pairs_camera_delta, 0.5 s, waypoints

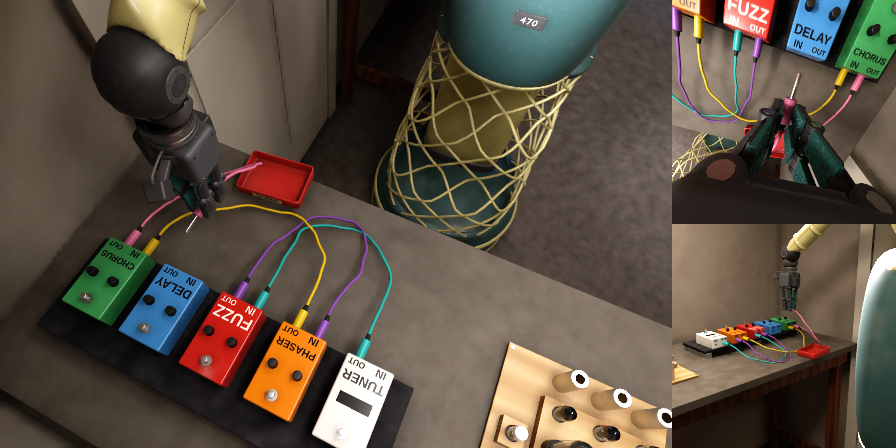R -190 -42 616, -1 45 89, -91 -38 18, 13. Camera 1575, 1 -45 -89

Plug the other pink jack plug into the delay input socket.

position x=-4 y=+55 z=+56 rotation rx=+0.0 ry=+0.3 rz=+0.4 grip=-13
